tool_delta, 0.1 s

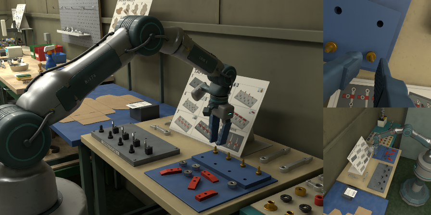R 181 495 1264, -7 99 10, -54 -12 83, 24. Base. Camera 560, -1 28 96, 100 3 0

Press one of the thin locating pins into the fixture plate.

R500501500500500500500
